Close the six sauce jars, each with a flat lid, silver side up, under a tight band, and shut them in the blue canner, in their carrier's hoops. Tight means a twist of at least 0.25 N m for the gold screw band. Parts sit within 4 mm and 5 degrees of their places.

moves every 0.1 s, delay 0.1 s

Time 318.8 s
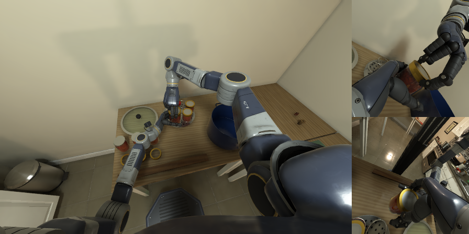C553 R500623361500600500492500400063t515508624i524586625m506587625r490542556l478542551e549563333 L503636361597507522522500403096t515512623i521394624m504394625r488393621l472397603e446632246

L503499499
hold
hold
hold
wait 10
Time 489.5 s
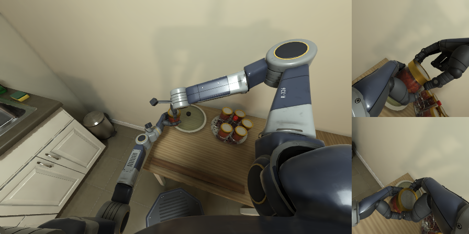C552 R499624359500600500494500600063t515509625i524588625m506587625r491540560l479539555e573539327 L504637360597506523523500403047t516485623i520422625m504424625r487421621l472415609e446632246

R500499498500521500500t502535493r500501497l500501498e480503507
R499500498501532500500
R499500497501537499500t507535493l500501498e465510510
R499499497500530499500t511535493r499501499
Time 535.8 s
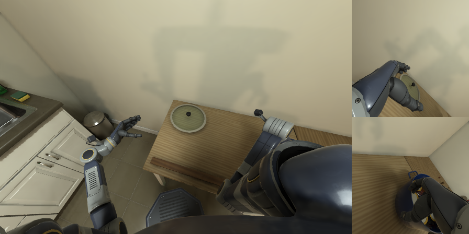C552 R611638324502600498596499528063t515508624i524586625m507585625r490540566l479539559e553633262 L452627339596507525526500403096t516512622i521394624m504394625r488393621l472395602e448633233

R450508539501494501500
R450508540501493501500
R451508540501493501500
R452507540501494501500
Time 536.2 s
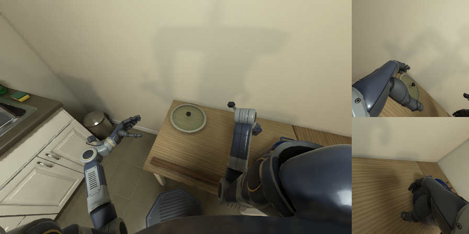C552 R592642340502600498593499536063t515508624i524586625m507585625r490540566l479539559e554633264 L452627339596507525526500403096t516512622i521394624m504394625r488393621l472395602e448633233

R452507539500494501500
R452507539500494501500e509494530
R452508540501494501500e507492532
R453509540501494501500
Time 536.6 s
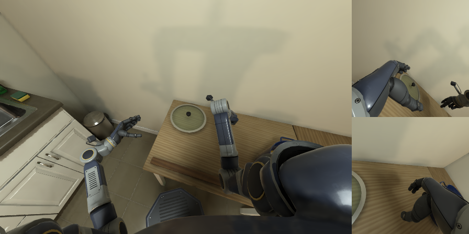C552 R568646360501600499589499545063t515508624i524586625m507585625r490540566l479539559e558630279 L452626339596507526526500403096t516512622i521394624m504394625r488393621l472395602e448633233

R451509540501493501500
R450509540501493501500
R451508540501494501500
R452507539501494501500
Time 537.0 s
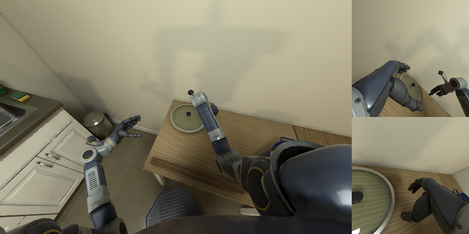C552 R548650376501600499585500553063t515508624i524586625m507585625r490540566l479539559e556625291 L453626338596507526526500403096t516512622i521394624m504394625r488393621l472395602e448633233

R457506535501494501500
R463506531501495501500
R470508525501496501500
R477511518
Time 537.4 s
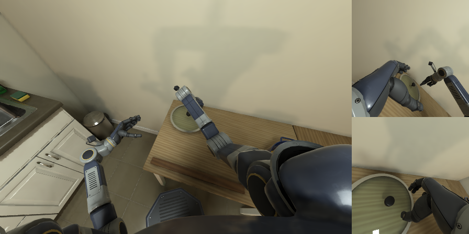C552 R530653391501600499580500559063t515508624i524586625m507585625r490540566l479539559e548616306 L453626338596507526526500403096t516512622i521394624m504394625r488393621l472395602e448633233

R486511511
R495509505501499500500
R500507500
R501504499
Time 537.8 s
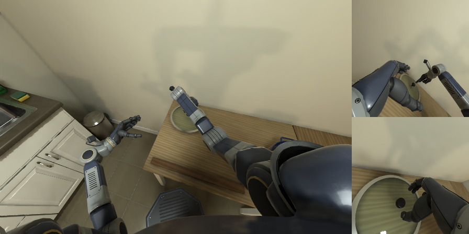C552 R525658396501600500579499561063t515508624i524586625m507585625r490540566l479539559e543612310 L453626338596507525526500403096t516512622i521394624m504394625r488393621l472395602e448633233

hold
R500500499
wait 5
R502501499
R503502499
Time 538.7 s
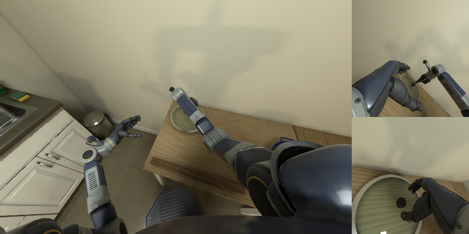C552 R525659396500600500579499561063t515508624i524586625m507585625r490540566l479539559e543612310 L453626338596507525526500403096t516512622i521394624m504394625r488393621l472395602e448633233

hold
hold
hold
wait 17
R500504500t500504500i500495500m500496500
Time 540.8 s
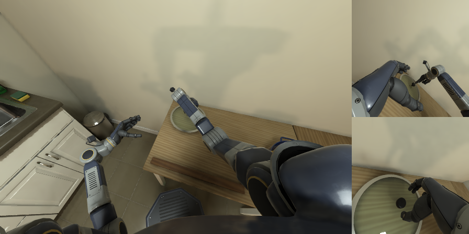C552 R526659396500600500579499561063t515508624i524586625m507585625r490540566l479539559e543613310 L453626338596507525526500403096t516512622i521394624m504394625r488393621l472395602e448633233

R499510500t500505500m500495500
R500516499t500501500i500499500m500499500
R501520498t500509499i500496500m500496499r500500499l500500499
R501519498t500502500i500498500m500499500r499500500l500500501
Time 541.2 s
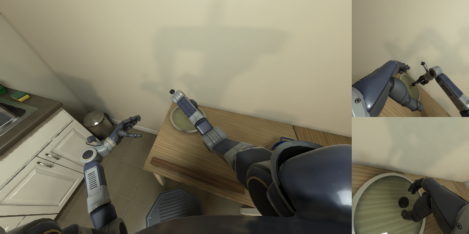C552 R526665396501600500579499561056t515511624i524582625m507582625r490540566l479539559e542613310 L453626338596507525526500403096t516512622i521394624m504394625r488393621l472395602e448633233

R500516499t500508500i500495500m500495500r500500499l500500499
R500513500t500498500i500501500m500501500r500500501l500500501
R500509500i500501500m500501500
R500506499t500496500
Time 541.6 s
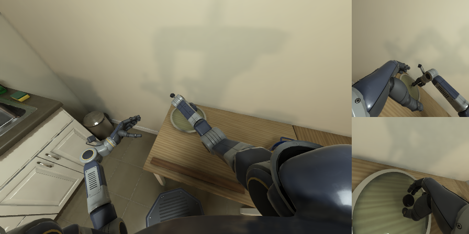C552 R526672396500600500579499561048t515516624i524579625m507579625r490540566l479539559e541613309 L453626338596507525526500403096t516512622i521394624m504394625r488393621l472395602e448633233

R500504499
hold
hold
hold
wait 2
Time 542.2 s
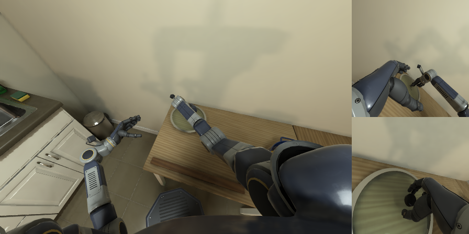C552 R525674396500600500579499561052t515513624i524580625m507580625r490540567l479539560e541612310 L453626338596507525526500403096t516512622i521394624m504394625r488393621l472395602e448633233

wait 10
Rt500506500i500495500m500495500
hold
Ri500495500m500495500
Rt500504500i500495500m500495500
Rt500504500i500495500m500496500
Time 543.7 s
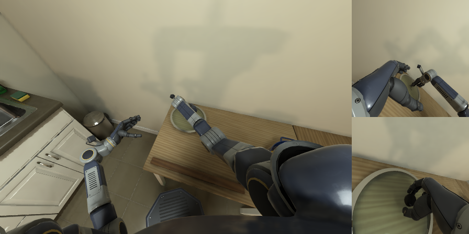C552 R525674396500600500579499561041t515519624i524575625m507575625r490540567l479539560e541612310 L453626338596507525526500403096t516512622i521394624m504394625r488393621l472395602e448633233

Ri500495500m500496500
Rt500504500i500495500m500496500
Rt500504500i500495500m500496500
Rt500504500i500495500m500496500
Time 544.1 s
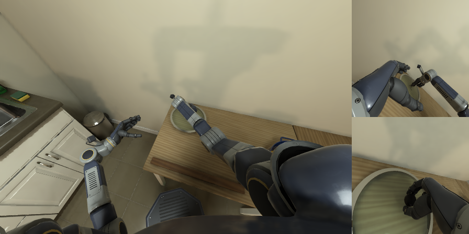C552 R525674396500600500579499561030t515523624i524568625m507569625r490540567l479539560e541612310 L453626338596507525526500403096t516512622i521394624m504394625r488393621l472395602e448633233

Rt500499500i500495500m500496500
Ri500501500m500498500
Rt501516496i499493498m499495498r500500498l500500498
R500497498t503531490i498486495m499488495r500500497l501500497
R500492499t504540483i497480493m499482492r500500497
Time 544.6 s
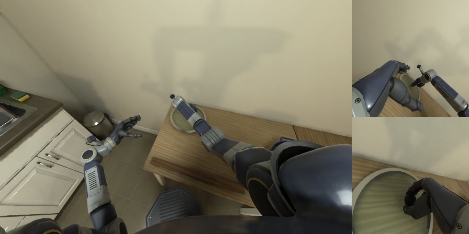C552 R525674396500600500579500561024t516526624i524565625m506565625r490540566l478539559e541612310 L453626338596507525526500403096t516512622i521394624m504394625r488393621l472395602e448633233

R501483500t504536484i497480492r500500497l501501497
R500474501t504533485i497478492m500483492r500500497
R500468499r500500497l500500498e506496505
R500459499t504533485m499485493r500500497l500500498
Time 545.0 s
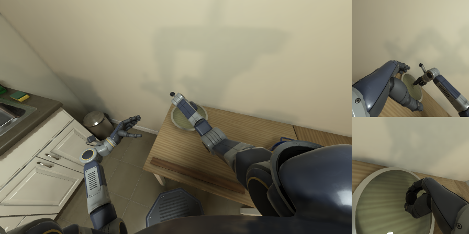C553 R525667396500600500579500561017t515531623i524564625m507562624r490540562l479540555e541613309 L453626338596507525526500403096t516512622i521394624m504394625r488393621l472395602e448633232

R500452500500500500500l500500498
R499446500t506534484r500501497l500501498
R507446493500501500500
R519450482500502500500
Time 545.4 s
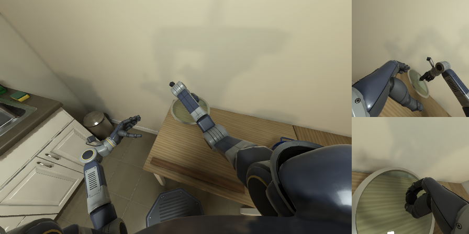C553 R526647396500600500579500561017t514531623i525563625m506562624r490541558l479540553e544611312 L453626338596507525526500403096t516512622i521394624m504394625r488393621l472395602e448633232

R532463471500504500500r500501498l500501498
R542479463500505500500
R547489460499506500500
R548491460499506500500r499502499
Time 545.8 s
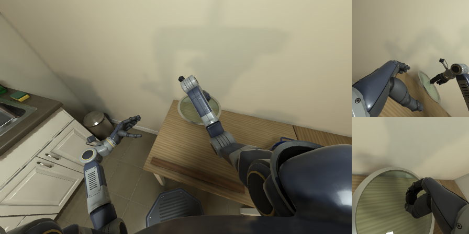C552 R541634383500600501583500556016t514531623i525563625m506562624r490542556l478541551e551616306 L453626338596507525525500403096t516512622i521394624m504394625r488393621l472395602e448633232

R549491460500505499500
R549491459500505499500e518515470
R548491459499506500500e515513471
R547491460499506500500e510511473
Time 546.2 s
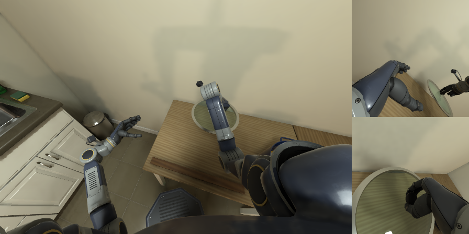C552 R562631366500600501587500549016t514531623i525563625m506562624r490543556l478542551e559624293 L452627338596507525525500403096t516512622i521394624m504394625r488393621l472395602e448633232

R546490461500506499500e507510474
R547490461500506499500e505508476
R548490460499506499500e503508478
R547491458499506499500e502506479
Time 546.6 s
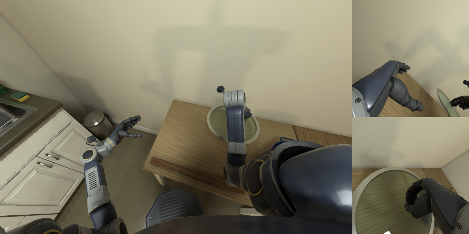C552 R583628349500600501591500541016t514531623i525563625m506562624r490543556l478542551e562628281 L452627338596507525525500403096t516512622i521394624m504394625r488393621l472395602e448633233

R547491458500506500500e501505481
R547491459500506500500t507534485e502504485
R546491460500505499500
R546491460500505499500
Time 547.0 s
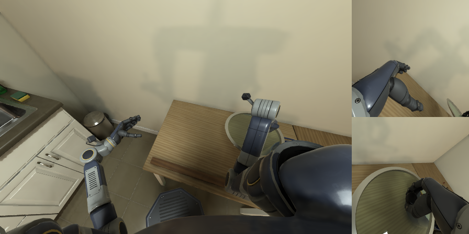C552 R604625331499600500595500532016t515531623i525563625m506562624r490543556l478542551e562630272 L452626338596507525526500403096t516512622i521394624m504394625r488393621l472395602e448633233

R545491460500506499500
R545491460500506499500
R545490460500506500500
R545490461500506500500
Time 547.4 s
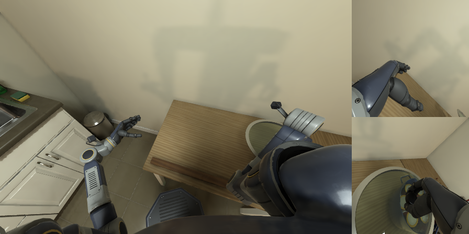C552 R624622314500600500597500524016t515531623i525563625m506561624r490543556l478542551e564630270 L452626339596507525526500403096t516512622i521394624m504394625r488393621l472395602e448633233

R543490464500505499500
R539490466500505499500
R533494470500504499500e517495496
R526501474500503499500
